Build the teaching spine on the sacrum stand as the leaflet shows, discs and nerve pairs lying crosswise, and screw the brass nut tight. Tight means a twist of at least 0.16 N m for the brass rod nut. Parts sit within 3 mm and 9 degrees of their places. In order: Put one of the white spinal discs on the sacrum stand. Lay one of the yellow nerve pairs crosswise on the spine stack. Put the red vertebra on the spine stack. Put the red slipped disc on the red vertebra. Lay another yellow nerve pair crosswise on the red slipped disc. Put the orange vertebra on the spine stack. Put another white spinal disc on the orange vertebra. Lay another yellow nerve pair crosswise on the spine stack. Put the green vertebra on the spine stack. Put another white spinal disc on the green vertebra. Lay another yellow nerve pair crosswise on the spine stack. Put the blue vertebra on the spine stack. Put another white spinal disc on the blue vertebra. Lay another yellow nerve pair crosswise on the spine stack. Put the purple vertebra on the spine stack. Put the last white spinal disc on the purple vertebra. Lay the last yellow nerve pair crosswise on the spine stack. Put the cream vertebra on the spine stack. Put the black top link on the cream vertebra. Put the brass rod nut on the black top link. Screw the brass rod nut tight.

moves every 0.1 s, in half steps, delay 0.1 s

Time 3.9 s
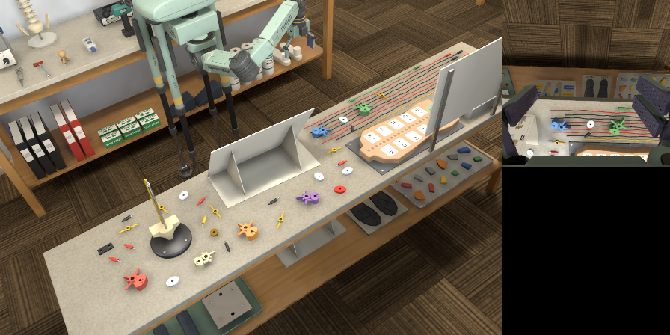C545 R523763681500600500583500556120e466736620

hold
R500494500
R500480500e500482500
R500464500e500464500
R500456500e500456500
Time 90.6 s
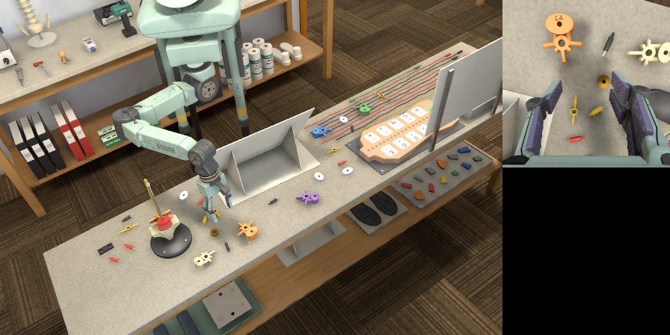C545 R445795487507599488429497430063e367739547

R589530466514494509497
R578528470512496510500
R562522475510496508500
R540514484
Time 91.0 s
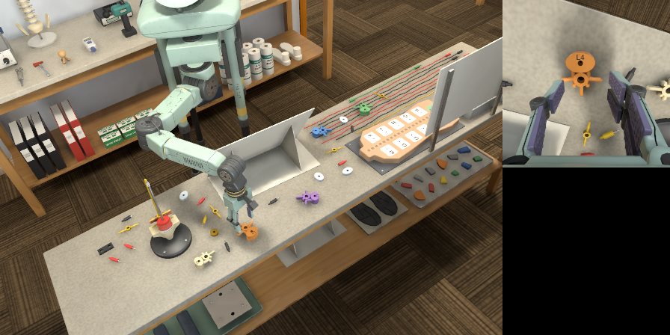C545 R462801481500600499431499427060e389741535

R521508492502498502500
hold
R502500500
hold
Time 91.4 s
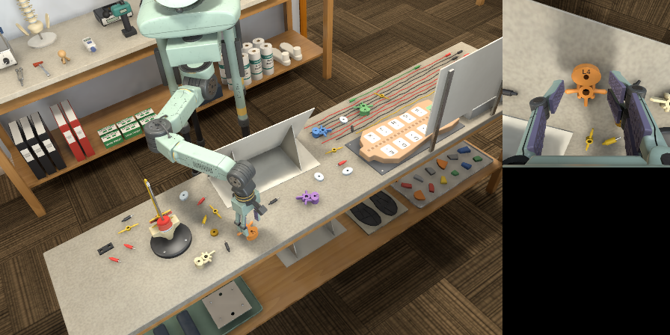C545 R465802480500600500432500427060e393742534

hold
R500512500
R500528500500502500500
R500538500
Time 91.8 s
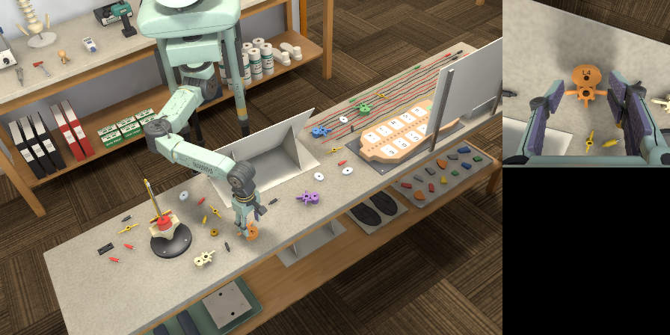C545 R465805480500600500432500427060e393743534

R500538500
R500528500
R500518500
R500508500
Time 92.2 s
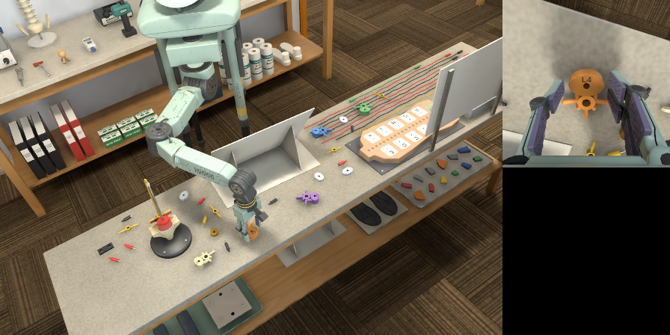C545 R465811480500600500431500427061e393746533

hold
hold
R500500498500500500484
hold
R500500500
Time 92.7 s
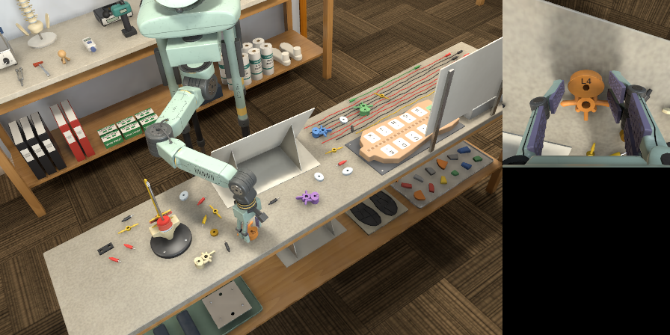C545 R465811479500600500431500427055e393746533

hold
hold
hold
R500500500500500500496
hold
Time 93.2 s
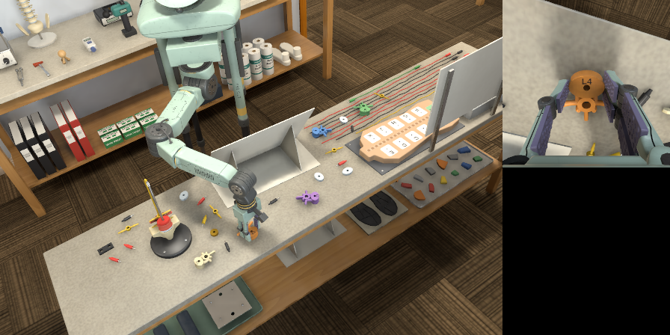C545 R465811479500600500431500427047e393746533

hold
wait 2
R500482500
R496460501
R484432501500502500500
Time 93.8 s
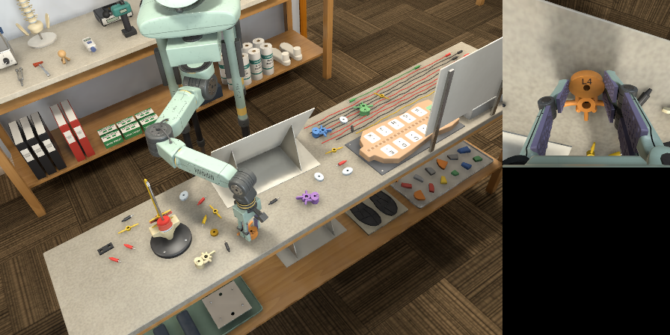C545 R465809479500600500431500427047e392744534

R468412502500504500500
R447408502500506500500
R434412505500508500500
R430418506502508500500e456468525
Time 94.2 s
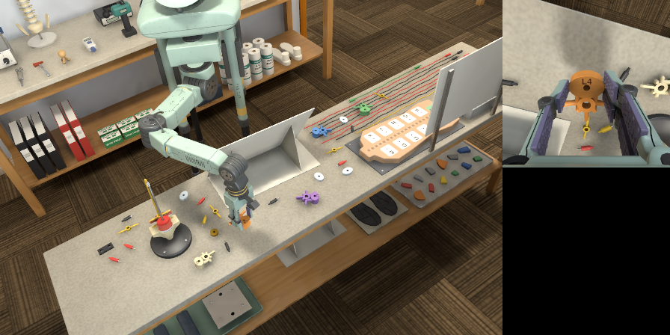C545 R456790480500600499429499430047e385735538

R429416504502508500500
R429416504502508502500
R429416504500508502500
R427416504500508500500
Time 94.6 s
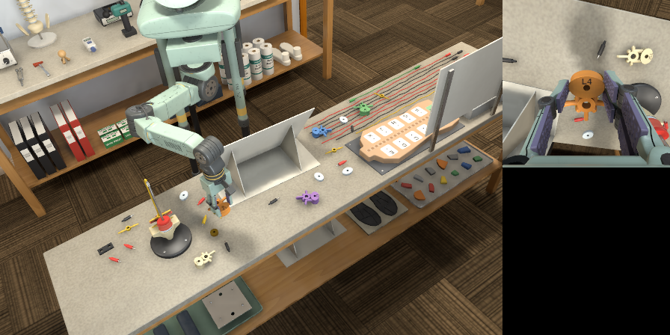C545 R441772481500600500425500434047e376727544

R429418504500508500500
R429418502500508502500
R429416502500508502500
R426416499502508500500
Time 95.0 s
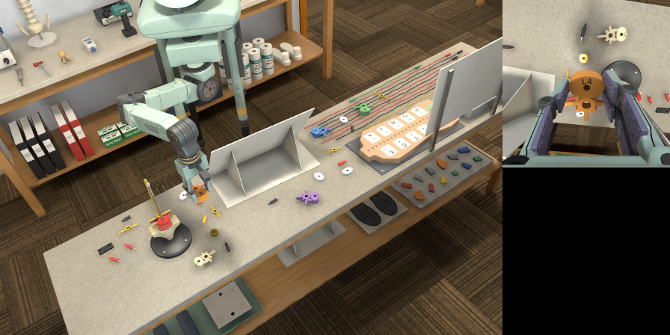C545 R425754482500600499421499439047e371718551

R426418497502508500500
R427422490500510502500
R426424486498508502500
R422436485500506502500
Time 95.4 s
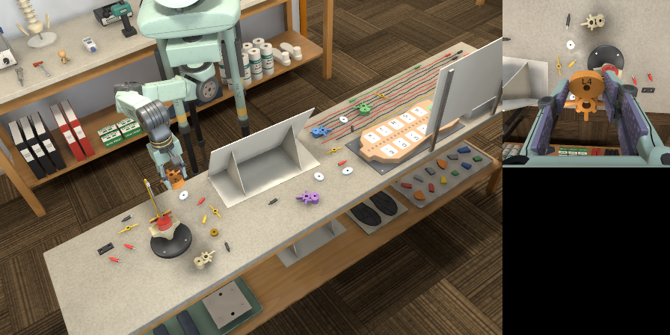C545 R409736481500600500417500444047e371711555

R420454488500506502500
R431482491
R450506496
R473514499
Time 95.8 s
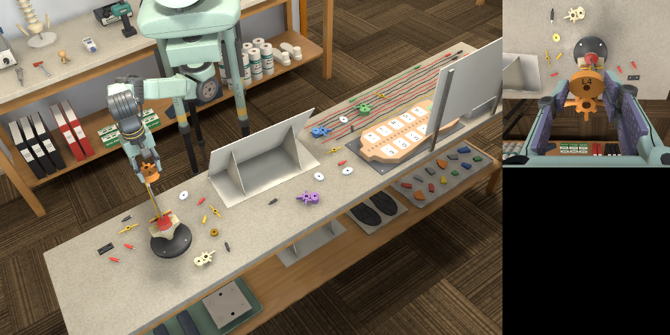C545 R394728479500600500415500447047e371709557

R490514500
R500510500
R500508500
R500508500
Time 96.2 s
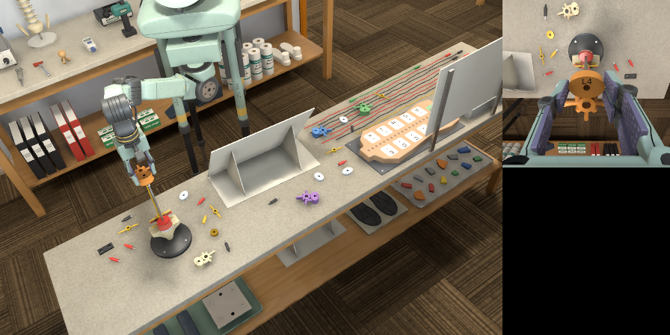C545 R392731479500600500415500447047e369710557

R500508500
R500506500
hold
hold
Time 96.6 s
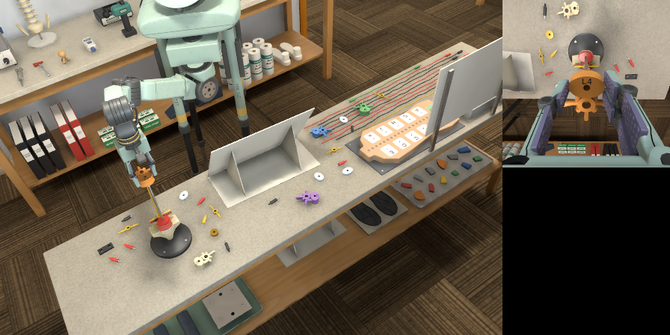C545 R392733479500600500415500447047e369711557

hold
R500508500
R500516500
R500526500
R500532500498500498500
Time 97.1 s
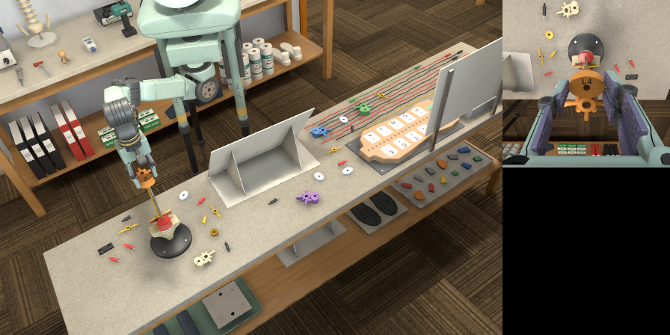C545 R392735479499600500415499447047e367712558

R498534500491500494500
R496530501484500489500
R496532503476500484500
R496536503472500481500
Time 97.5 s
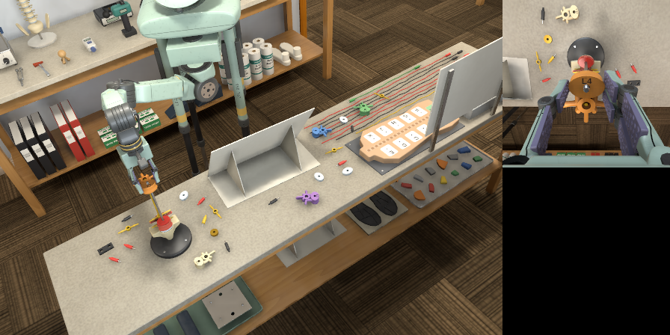C545 R391742480505600491415499447047e357718564

R496538503469500480500
R496538503469500480500e435552562
R498540502467500480500e440562559
R498540502469500480500e448572555
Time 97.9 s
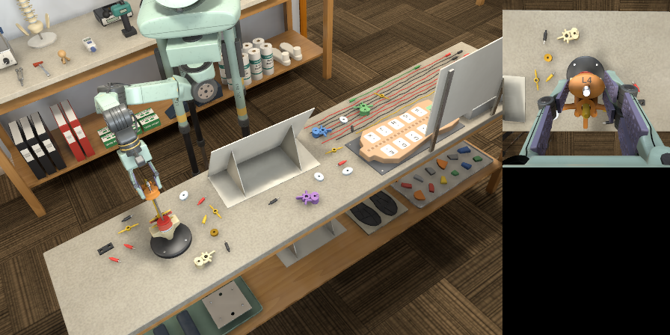C545 R391751480518593469415499447047e343730577

R498540500469500480500e454578556
R498540502469500480500
R496544503469500480500
R496550503472498481500
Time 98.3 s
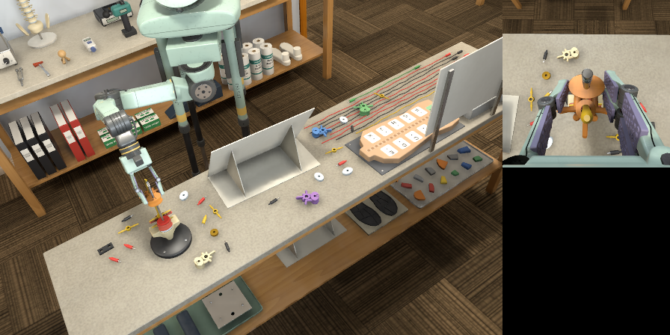C545 R390759481531580449415499448047e334747589

R498566500474498485500
R500576500481500487500
R500574500
R500558500498500498500
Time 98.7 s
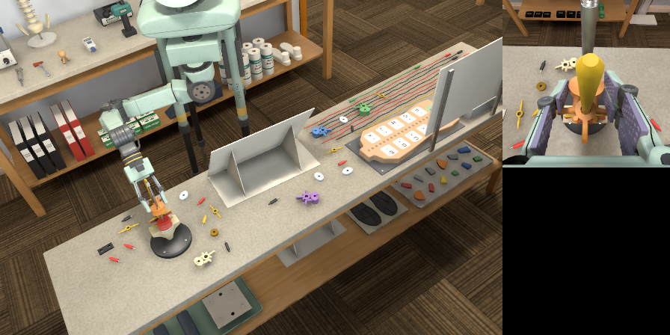C545 R390774482539567437415499447048e333766598

R500538500
R500522500
R500508500
hold
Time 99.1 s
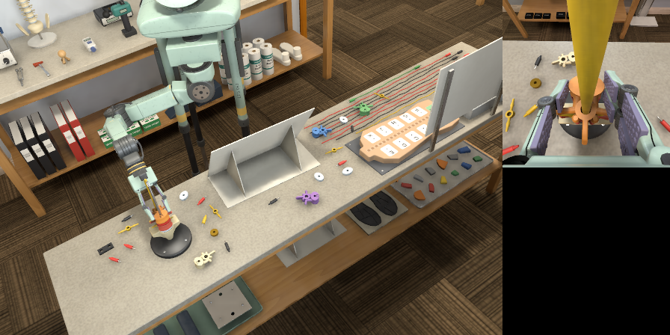C545 R390781482539567437415499447047e333769599

hold
R500500500500500500515
R500500500500500500511
hold
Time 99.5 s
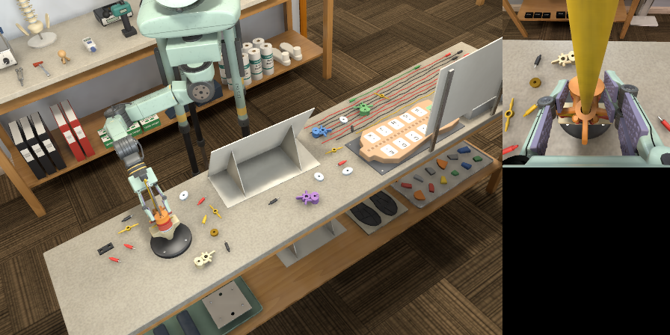C545 R390781482539567437415499447052e333769599

hold
hold
hold
R495494505
R489482516
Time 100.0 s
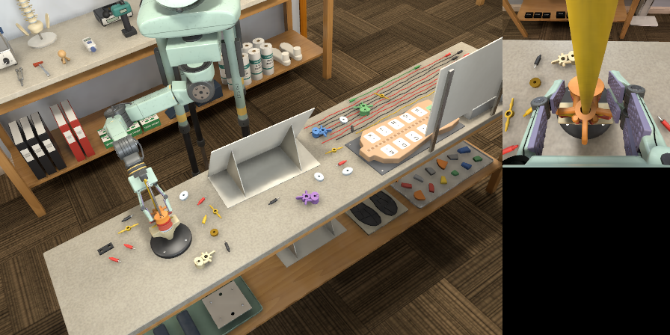C545 R390781482539567437415499447059e333769600

R478462535
R466442554
R463426559502502500500
R468412551507506496500
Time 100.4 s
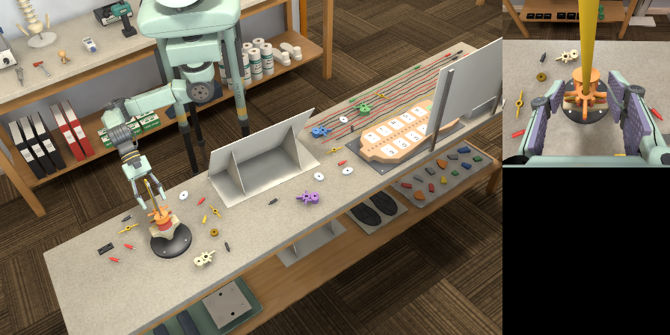C545 R384769492538567436415499448059e330764608

R480404535513510495500
R491392516519514492500
R514396509523518491500
R544408514527524491500
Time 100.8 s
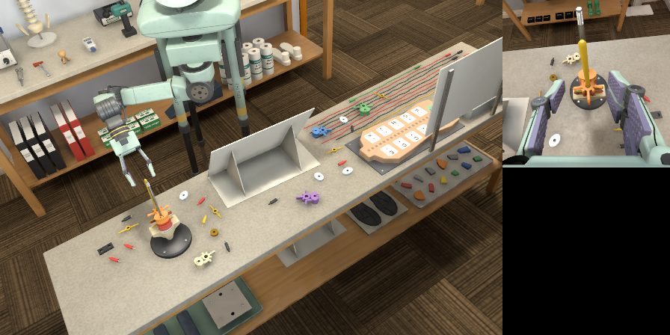C545 R382747497536573441410510458059e330746606

R571430520527526491500
R591456527525524491500
R600480531523524493500
R605492534521522494500
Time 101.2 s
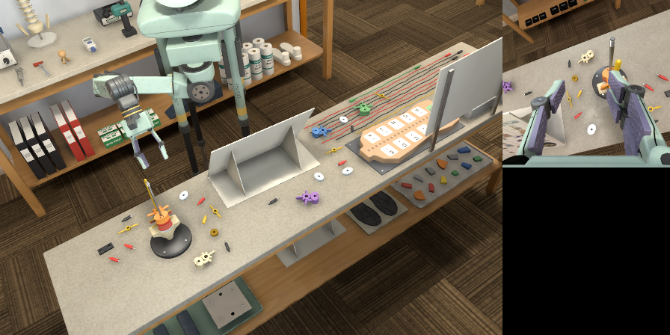C545 R400737503530581450405522479059e335726600

R609498535521522494500
R607500534519522494500e535450452
R605502534519522494500e536480427
R607502534519522494500e542498406
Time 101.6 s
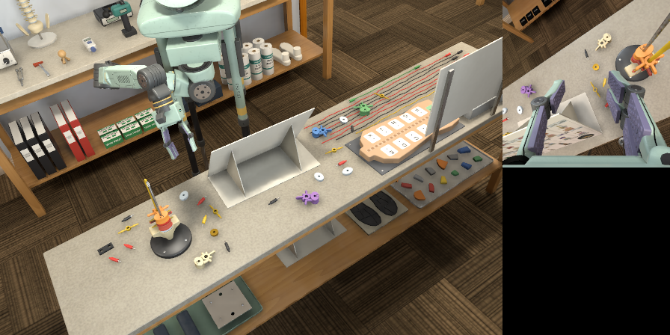C545 R424736510525587457404527499059e342716589

R609502533520522496500e554504393
R609500533518524498500e565494397
R605500534518524498500e573488408
R605500534518524498500e583486414
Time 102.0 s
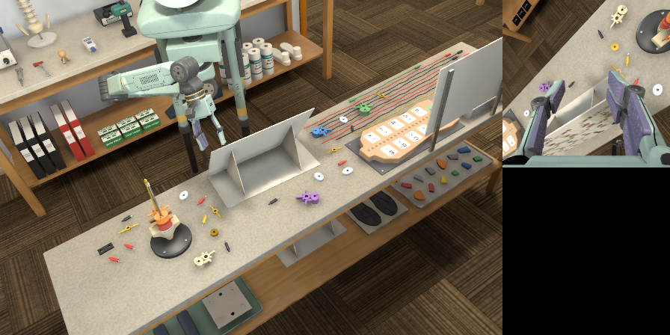C545 R447737517520592466406528520059e356714567

R607502534518524498503e590480423
R607502534516524499500e596480432
R609506535516526499500e601484437
R605514534516526499496e605494442
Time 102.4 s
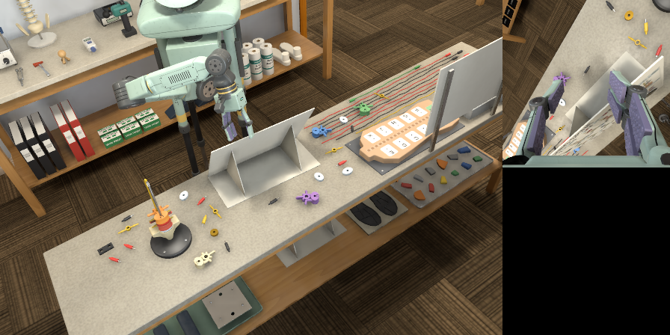C545 R470737524515595474412525540062e377710552

R603522534516526501500e608500448
R602532532516526501500e604496461
R600540531515526501500e603506465
R596548532515526501500e603522465
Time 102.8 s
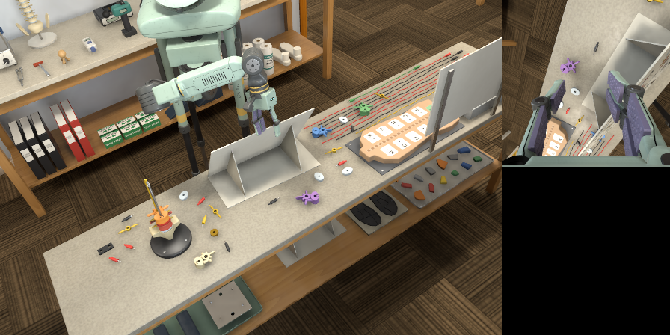C545 R493744531509598484422518560058e400710542

R594556530515526503500e600524472
R589562529513526504500e594518483
R587560527511526504500e588516492
R588562529513526504500e591520496
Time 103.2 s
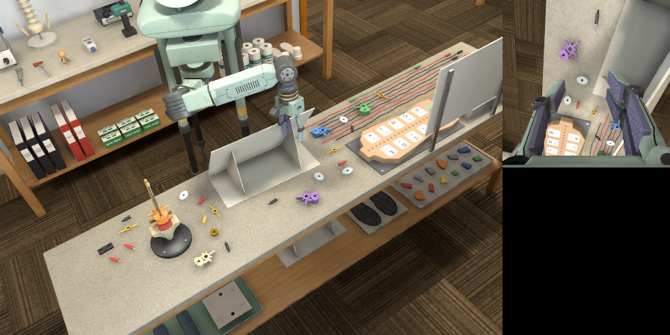C545 R512756538503600492435508576058e422714538

R581558527511524504500e584522499
R568548521509520502500
R550536514506516501500
R528520507504510499500
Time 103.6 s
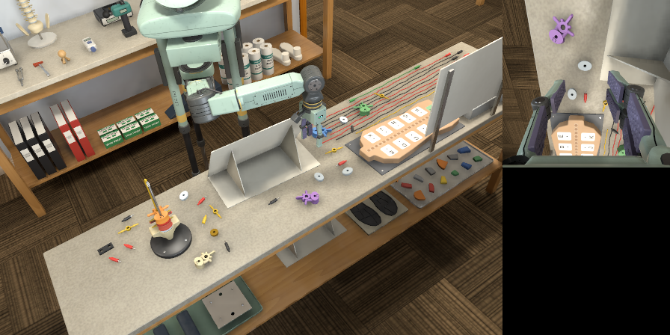C545 R527767542499600499447500585058e438718538

R513510504502504500500
hold
hold
hold
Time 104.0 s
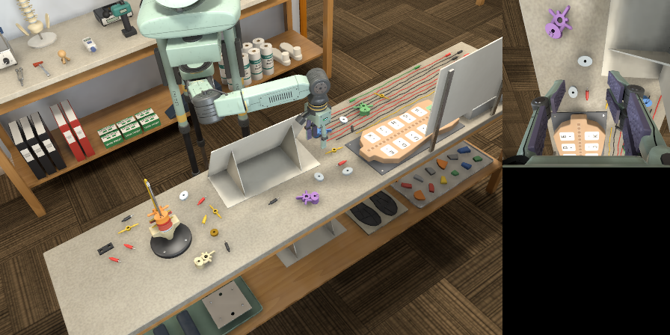C545 R529768543499600500449499586058e440719538

Re496488503
Re495466513
R500500500e495448524
Re495444527
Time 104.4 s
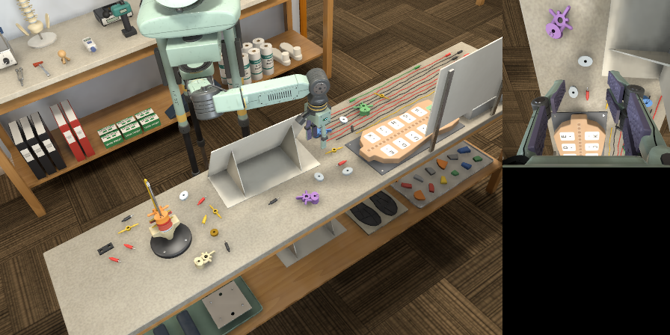C545 R529768543499600500449499586058e439713541

Re498446529
Re499454527
hold
hold
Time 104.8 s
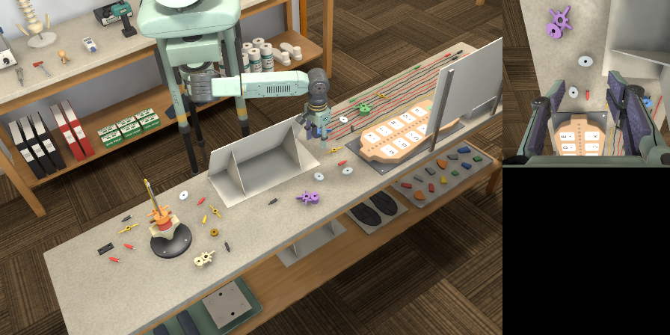C545 R529768543499600500449500586058e439704546

hold
hold
R500502500
R500516500e500514492
R500536500e500536478
